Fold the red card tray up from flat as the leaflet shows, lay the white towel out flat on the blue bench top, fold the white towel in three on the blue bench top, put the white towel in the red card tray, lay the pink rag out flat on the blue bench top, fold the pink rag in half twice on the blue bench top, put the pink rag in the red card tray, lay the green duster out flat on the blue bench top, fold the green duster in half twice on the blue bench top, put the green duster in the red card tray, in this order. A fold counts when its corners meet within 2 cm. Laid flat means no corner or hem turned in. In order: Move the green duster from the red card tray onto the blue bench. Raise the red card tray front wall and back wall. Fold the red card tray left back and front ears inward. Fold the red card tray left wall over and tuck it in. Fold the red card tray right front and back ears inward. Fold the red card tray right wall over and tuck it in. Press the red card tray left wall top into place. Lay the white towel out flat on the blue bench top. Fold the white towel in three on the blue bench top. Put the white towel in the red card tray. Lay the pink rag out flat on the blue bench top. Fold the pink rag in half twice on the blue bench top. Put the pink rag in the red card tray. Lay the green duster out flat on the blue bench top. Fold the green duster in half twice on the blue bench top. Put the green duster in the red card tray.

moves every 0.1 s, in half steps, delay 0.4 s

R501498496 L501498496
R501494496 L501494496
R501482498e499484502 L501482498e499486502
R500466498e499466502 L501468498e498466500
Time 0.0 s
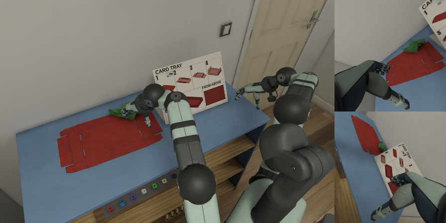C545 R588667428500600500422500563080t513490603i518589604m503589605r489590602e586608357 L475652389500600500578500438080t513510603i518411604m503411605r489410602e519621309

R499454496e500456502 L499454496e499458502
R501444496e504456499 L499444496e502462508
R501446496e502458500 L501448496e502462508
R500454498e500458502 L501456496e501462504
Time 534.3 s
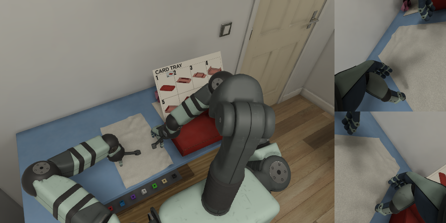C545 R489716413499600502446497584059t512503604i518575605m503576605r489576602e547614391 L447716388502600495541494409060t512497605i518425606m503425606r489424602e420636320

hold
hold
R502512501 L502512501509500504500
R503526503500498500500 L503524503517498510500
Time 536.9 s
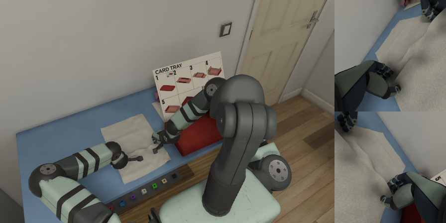C545 R490727414499600502445497583027t513523603i518562605m503565604r490562602e544622394 L447726389499600502545503411042t513485604i518430605m503429605r489428602e420643322

Rt500494501i500502500m500501500r500502500 Lt500495500m500502500
Rt500489502i500506501m500504501r500508500
Rt500486502i500508501m500506501r500511500 Lt500493500
Rt499486501m500506500r500510500 Lt500493501
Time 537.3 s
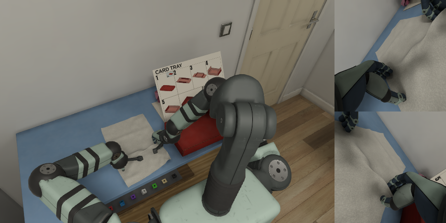C545 R489727414499600502445497583027t513523603i518561605m503563605r490558602e544622394 L447726388499600502545502411060t513501604i518428605m503428605r489428602e420643322

Rt500486501m500505500 Lt500493501i500503500m500502500r500503500
Rt500487500m500502500 Lt501485500i500507499m500504499r500506500
Rt500488500 Lt501477499i500511499m500506499
Rt500489500 Lt501476498i500510499m500506499r500504500
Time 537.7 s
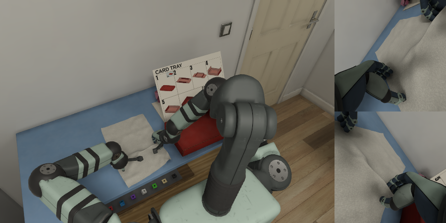C545 R489726414499600503445497583037t513518604i518568606m503567605r489567603e544622394 L447726388499600502545502411056t512498604i518429605m503429605r489429602e420643322

Lt500499500i500494501m500498501r500496500
hold
Rt501498500r500499500 Lt500513501r500495500
Rt501509500i500496500m500497500r500495500 Lt500513501
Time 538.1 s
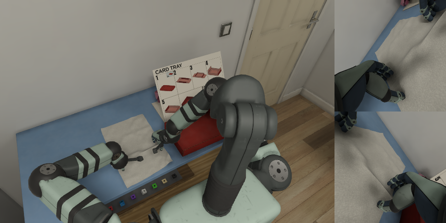C545 R490726414499600502445498583049t512508604i518569606m503570605r489570602e544622394 L447726388499600501545502411040t512488604i518438605m503433604r489435602e420643322

Rt501518499i500492499m500495499r500494500 Lt501513501m500498500
Rt502523497i500489498m500494499 Lt501512500m500499500
Rt501519498m500495499r500496500
R502508500502500501500t501511499m500496500r500495500 Lt501502500i500501500m500502500r500502500
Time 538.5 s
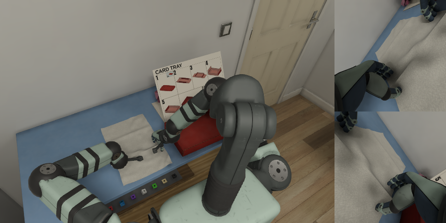C545 R489726415499600502445498584052t512505604i518569606m503570605r489570603e544622394 L447726389499600502545502411042t512486604i518430606m503431605r489430602e420643322

R502506500t500500501i500501500m500499500r500498500 Lt500497500m500501500r500504500
Rt500491502i500506502m500502501r500503500 Lt501488500i500505500m500503500r500505500
Rt500486502i500509502m500505501r500507500 Lt501480498i500509499m500505499r500504500
Rt500485502i500508501 Lt502477497i500511499m500506499r500503500
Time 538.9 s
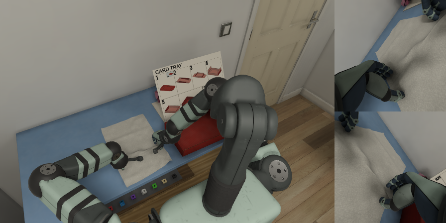C545 R490727414499600502445498583025t513524603i518559604m503564604r489564603e544622394 L447726388499600502545502411052t512494604i518430606m503430605r489430602e420643322

Rt500484501m500504500 Lt501481497i500509498m500506499r500505500
Rt500485501m500502500 Lt501491499i500505499m500506500r500507500
Rt500486500 Lt500500501r500508500
Rt500487500m500499500 Lt499504502i500501501m500504501r500506500
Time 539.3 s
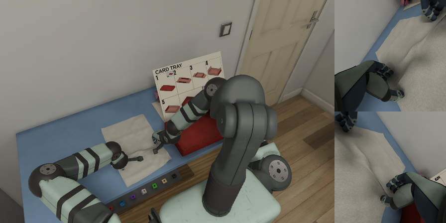C545 R490726414498600503445497583032t513521604i518565606m503566605r489566603e544622394 L447726388499600502545502411037t513485604i518437605m503434605r489435602e420643322

Lr500504500
Rt500498500i500498500m500498500r500498500 Lt499505501r500503500
Rt500504500m500499500r500496500 Lt499507501i500498500m500499500r500499500
Rt501513499i500494499m500498499r500495500 Lt499511501i500494500m500496500r500492500
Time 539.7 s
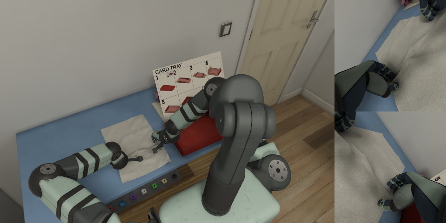C545 R489726415499600503445497583045t512511604i518568605m503569605r489568603e544622394 L447727388499600503545503411018t514472602i518443604m503440604r489442602e420644322

Rt502521498i500491499m500496499r500496500 Lt499513501i500491500m500493500r500489500
Rt502523496i500490498m500494499r500497500 Lt500513502r500490500
Rt500498501i500504501m500500501r500503500 Lt500513501m500494500
Rt499488502i500507501 Lt500512501m500497500
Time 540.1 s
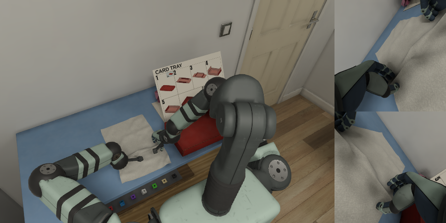C545 R490726414499600502445497583046t512508604i518567605m503567605r489566603e544622394 L447726388499600503545503411021t513475603i518442605m503440605r489445602e420643322

Rt499483503i500510502m500505502 Lt500512501m500499500
Rt499484502i500506500 Lt501511501m500501500
Rt500485501i500501500m500503500
Rt500487501
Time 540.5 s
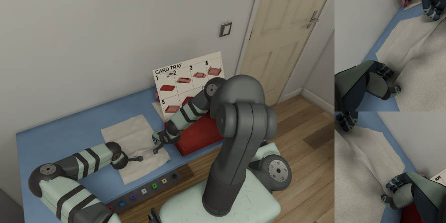C545 R490727414499600503445497583025t513524603i518560605m503563604r489564603e544622394 L447726389499600503545503411036t512483604i518434605m503433605r489434602e420643322

Rt501489500m500500499
Rt501497500i500498500m500498500r500498500 Lt500502500i500501500m500501500r500502500
Rt501502500m500499500r500496500 Lt500499500m501500500r500504500
Rt501510499i500495499m500498500r500495500 Lt501491499i500504500m500502500r500505500
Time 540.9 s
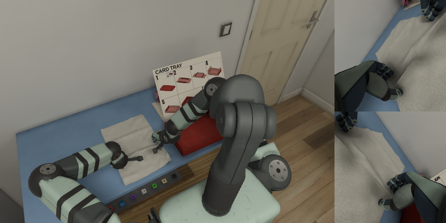C545 R489726414499600503445497583042t512513605i518568606m503568606r489567603e544622394 L447726388499600502545502411042t512489604i518434605m503433605r489433602e420643322

Rt501502500i500499500m500498500r500500499 Lt500497500i500501500r500501500
Rt501501500i500499500m500499500r500501500 Lt501495500i500503500r500501500
Rt501509499i500495499m500497499r500498500 Lt501488499i500506500m500504500r500504500
Rt502516498i500490499m500495499r500495500
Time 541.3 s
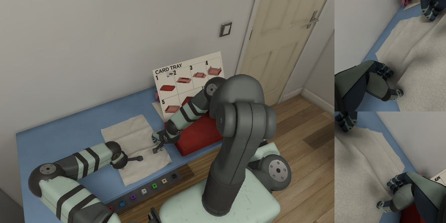C545 R490726414499600502445497583043t512510605i518566606m503567605r489564603e544622394 L447726388499600502545502411041t512488604i518435605m504434605r489436602e420643322

Rt502519497i500490498m500495499 Lr500504500
Rt500499501i500503501m500500501r500501500 Li500503500m500502500r500503500
Rt500498501i500502501m500500501r500501500 Lt500499500i500500499r500501500
Rt500501500i500498500m500499500r500497500 Lt500505501i500497500m500499500r500497500
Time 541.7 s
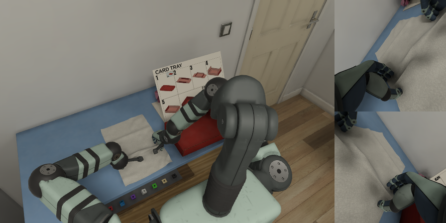C545 R490726414499600502445497583037t512513604i518561605m503564605r489563602e544622394 L447726388499600502545502411032t513483604i518440605m503437605r489439602e420643322

Rt500504500i500494499m500497500r500493500 Lt500508502i500495501r500495500
Rt500502500i500496499m500498500r500494500 Lt499507502i500497501m500500501r500497500
Rt500498500i500501500m500499500r500499500 Lt499507502
Rt500495501i500504501r500503500 Lt500504501i500502500m500503500r500502500
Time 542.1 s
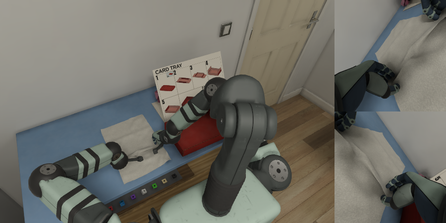C545 R490727414499600503445497583023t513524603i518559605m503561605r489561602e544622394 L447726388499600502545503411022t513476603i518443605m503439605r489442602e420643322

Rt499494502i500505501m500500501r500504500 Lt500497499i500505499m500501499r500506500
Rt499493502m500500501 Lt501489498i500508498m500503499r500506500
Rt499493502 Lt501487497i500509498m500503499r500505500
Rt499492502 Lt501490498i500505499
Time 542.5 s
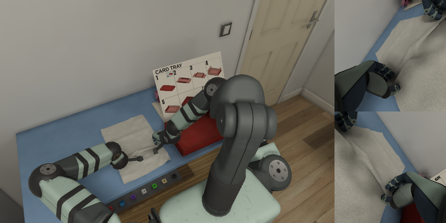C545 R490727414499600503445497583018t513526603i518555604m503559604r489556602e544622394 L447726388499600503545503411026t513477604i518439605m503439605r489438602e420643322

Rt499491502 Lt500497499r500502500
Rt499490502 Lt499502501i500499501m500501501r500503500
Lt499505502i500498501
Rt500490501 Lt499505502i500497501m500500501
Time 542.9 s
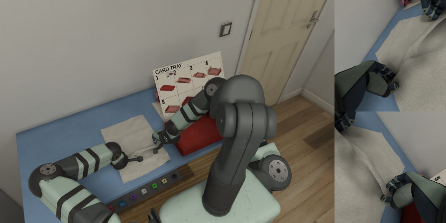C545 R489726414498600503445497583021t513524604i518559605m503559605r489559602e544622394 L447727388499600502545503411011t514468602i518448604m503442604r489445602e420644322

Rt500490501 Lr500501500
Lt499505502m500501501r500501500
Rt500491501
Rt500494501m500499500r500499500 Li500499501m500500501
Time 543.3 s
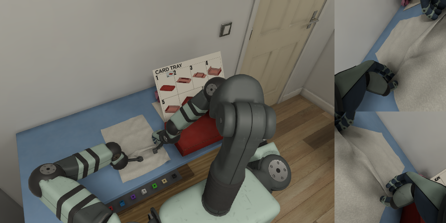C545 R489726414498600503445497583025t512521605i518559605m503559605r489559602e544622394 L447727388499600503545503411011t513469602i518447604m503443604r489448602e420644322

R505508495t500499500r500497500 Lt500505501
Rt501507499i500497500m500498500r500495500 L501506496t500506501i500499500r500497500
R505506495t500502500i500499500r500499500 Lt500508501i500498500r500495500
Rt501504500i500498500r500498500 Lr500495500
Rt501511498i500494499m500496499r500497500 Lt499508501
Rt502517494i500490497m500494498r500496500 Lt499505501r500501500
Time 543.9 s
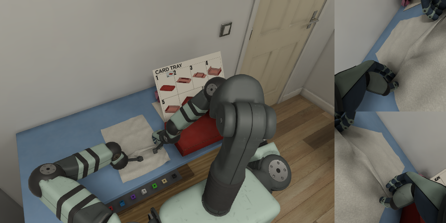C545 R490726414499600503445497583024t512521604i518558605m503558605r489557602e544622394 L447726388499600503545503411013t513471603i518446605m503443605r489448602e420643322

Rt502517494i499490497m500494498r500496500 Lt500502501r500503500
R503504497t501511496m500495499r500497500 Lt501494499i500504499m500502499r500505500
Rt500504499i500497500m500498500 L500506494t501486496i499508498m500504499
Rt500502500m500498500r500498500 Lt502483494i499510497m500505498
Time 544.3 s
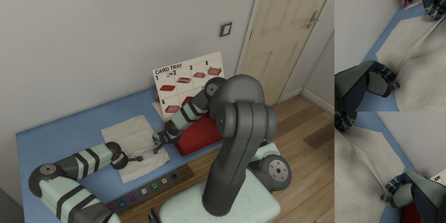C545 R490727414499600503445497583010t513531603i518553604m503554604r489553602e544622394 L447726388499600503545503411018t513474603i518444605m503443605r489444602e420643322

Rt500499501i500499500m500499500r500498500
Rt500497502m500499501r500498500 L501504498t500493498m500503500r500502500
Rt500499501i500499500m500498500r500498500 Lt500494498i500505499m500503500
L501502498
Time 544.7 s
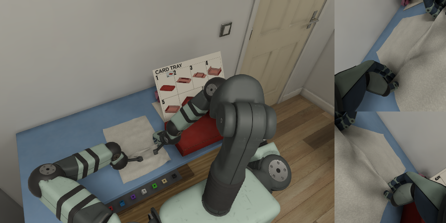C545 R490727414499600503445497583001t514537601i517550604m503551604r489550602e544622394 L447727388499600502545503411004t514465601i517450604m503446604r489448602e420644321

R503502497t500503499i500497500m500497500 Lt500493497i500507498m500504499r500502500
R505502497t501509496i500493498m500496499r500499500 Lt501492497m500504499
Rt501510496m501496499r500499500 Li500507498
R505504497t501510496i500493498m501496499r500498500 Lr500501500
Rt501510496 Lt500491497m500504499r500501500
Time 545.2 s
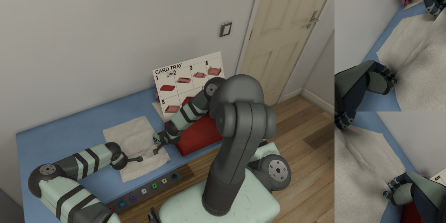C545 R490727414499600503445497583001t514536602i518549604m503550604r489548602e544622394 L447727388499600503545503411001t514463601i517451604m503448604r489450602e420643321

Rt501510496i499492497m500495498 L501502498i500508497
R503502497t501511496r500499500 Lr500501500
R503500497i499491497 L501500498t500490496i500509497m501504499r500502500
R503498497 L501498498
R504494499t501511495m500495498r500499500 L501496498
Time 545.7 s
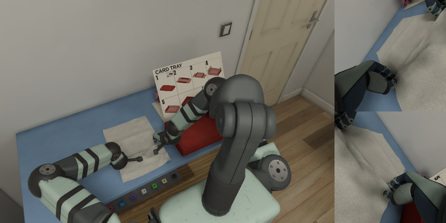C545 R490727413498600503445496583000t514537602i518549604m504549605r489546602e544622394 L447727388499600502545503411000t514462601i517451604m503450604r489452602e420643321

R504494499 L503494497
R501494498m500495499r500499500 Li499509497
R501496498
Rt501512495i499490496 Lt500490496m500502500r500501500
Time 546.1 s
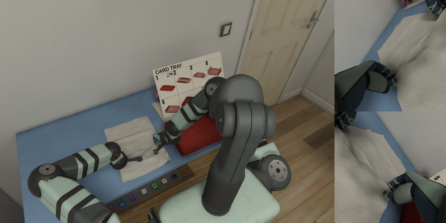C545 R490726413499600503445497583000t514537602i518549605m503548604r489545602e544621394 L447726388499600502545502411000t514462601i518451604m504452603r489454602e420643321

Rr500499500 L502498500i499510497
Rm501495498
R502492500 L502490500t501489495m500503499r500501500
R502480500500500502500 L502478500502502500500t501488495i500511496r500501500
R500472500501500504500i500489496 L500472500504502499500m500503499
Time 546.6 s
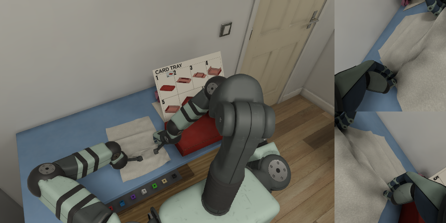C545 R490726413499600503445497583000t513537602i517549605m503547605r489544602e544621394 L447726388499600502545502411000t514462602i518451605m504453604r489455602e420643321

R500470502499500504500 L500470500504502499500
R500470502499500504500 L500470500503502497500r500501500e492496485
R500470502501498504500t501513494r500499500 L500472500503502497500m500503499
R499466504501498504500 L499466502504502499500
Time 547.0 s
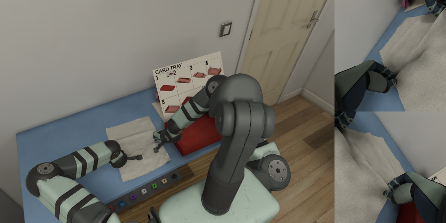C545 R490722414497600503445496583000t514537602i517549605m504547605r489544602e546618393 L447722388499600503544503410000t514462602i518451605m504454604r489456602e419641320

R496458507501500506500 L498454507506502499500
R498452509501500506500 L498448509506502499500t500488494i498511496
R500450508501498506500e528480497 L496446509504502501500
R498448509503498505500 L496446509504504501500
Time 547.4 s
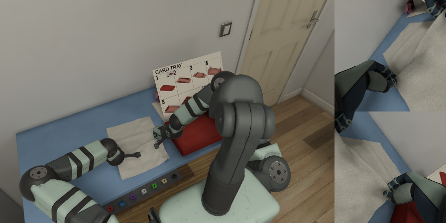C545 R490715415495600503444494583000t514537602i518548605m504547605r489543602e550614393 L446715389501600506543505410000t515462602i519451605m504454604r489457602e418638317

R498448509503500503500 L494448510506504499500
R496448507501500504500 L494450510506502499500
R494450510501498506500 L494450510506502500500
R497450511503498505500 L496450509504504501500
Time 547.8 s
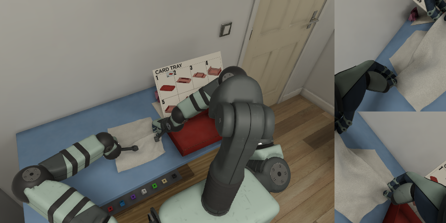C545 R489705417490599505444491582000t514537602i518548605m504547605r489543602e555608391 L445704391501599510541509409000t514462602i517451605m504455604r489457602e417633313

R498448509503500505500 L496450507504504499500e499490488
R499462504501500504500 L497462505504502499500
hold
hold
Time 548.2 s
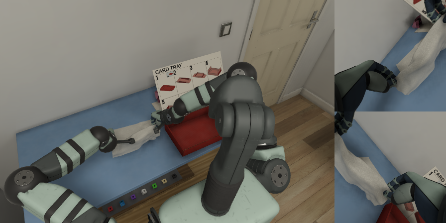C545 R487694419487599506444487582000t514537602i518548605m504547605r489543602e560603388 L443693394502599514539512409000t514462602i517451605m504455604r489457602e417628310

R502500500
hold
hold
hold
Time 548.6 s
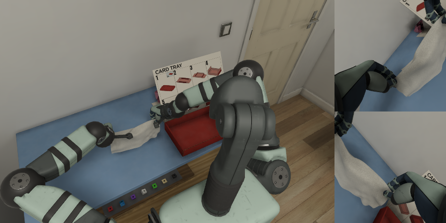C545 R487689420485599507444486582000t514537602i518548605m504547605r489543602e562601387 L443688395503599516538513408000t514462602i517451605m504455604r489457602e417627308

R503500497 L503498497
L503498497
hold
hold
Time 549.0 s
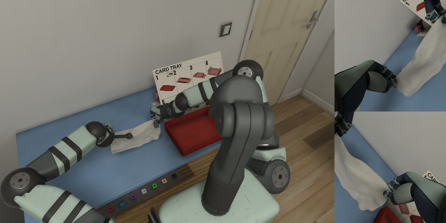C545 R487689420485599507444486582000t514537602i518548605m504547605r489543602e562601387 L443689395503599516538513408000t514462602i517451605m504455604r489457602e417627309

hold
hold
hold
hold
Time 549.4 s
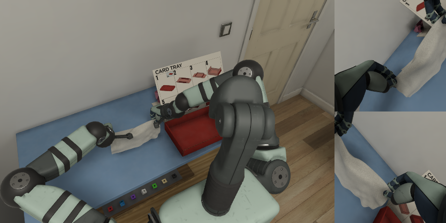C545 R487689420485599507444486582000t514537602i518548605m504547605r489543602e562601387 L443689395503599516538513408000t514462602i517451605m504455604r489457602e417627308

hold
hold
hold
hold
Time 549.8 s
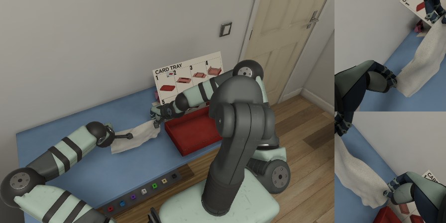C545 R487689420485599507444486582000t514537602i518548605m504547605r489543602e562601387 L443689395503599516538513408000t514462602i517451605m504455604r489457602e417627308

hold
hold
hold
hold
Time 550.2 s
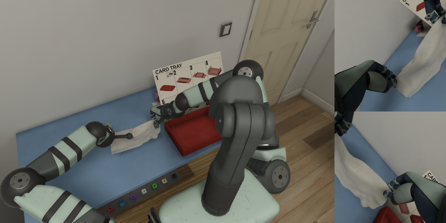C545 R487689420485599507444486582000t514537602i518548605m504547605r489543602e562601387 L443689395503599516538513408000t514462602i517451605m504455604r489457602e417627308

hold
R498482507 L496482509
R494466516502498501500 L490466519502500500500
R490458519503498503500 L487458522504502501500
R488458519 L487458522
R486456520500498502500 L489458521502500500500
R490458519501498504500 L491460521504500499500
R493460514 L492460517
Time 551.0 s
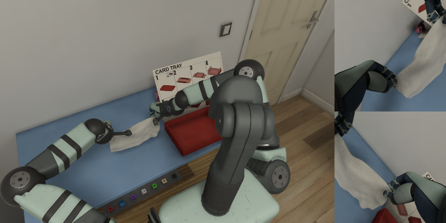C545 R486685422485599507443485581000t514537602i518548605m504547605r489543602e564600386 L441684397503599516538514408000t514462602i517451605m504455604r489457602e418625309

R493460512503500503500 L495458512502502501500
R496458507500498502500 L498460507502502500500
R500458502e510496498 L499460502502502500500
R503460497500498502500 L503462497502502500500
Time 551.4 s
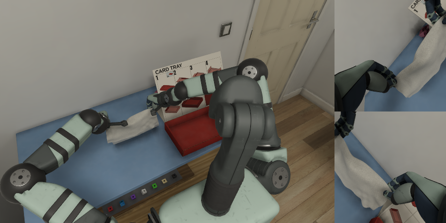C545 R483676427482598508443484580000t514537602i518548605m504547605r489543602e565598384 L438675403503598519537516409000t514462602i517451605m504455604r489457602e419622309

R507464494 L508462492e501492498
R509468487498498500500 L511466485500502498500
R512472481 L512474481
R516480473496500499500 L514478474497500497500
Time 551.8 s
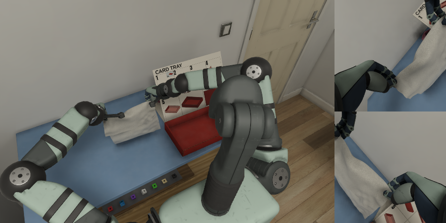C545 R482667428481598508442483580000t514537602i518548605m504547605r489543602e567596383 L437667404504598520536517408000t514462602i517451605m504455604r489457602e421619308

R519488468495500497500 L517484469493500498500
R520494464493500496500 L520492466491500498500
R521496462492500494500 L523498461491500496500
R525498459492500494500 L524502457491500496500
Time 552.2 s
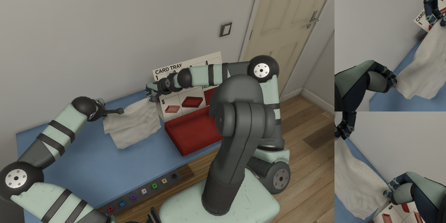C545 R483660426481598506441483579000t514537602i518548605m504547605r489543602e571593380 L439660401505598520535517408000t514462602i517451605m504455604r489457602e421616306

R524500457492500494500 L524504455491500498500
R526500454492500494500 L524502455491500498500
R527502458493500496500 L524500457491500496500e505484480
R527502458493500496500 L525502459491500496500e509478477
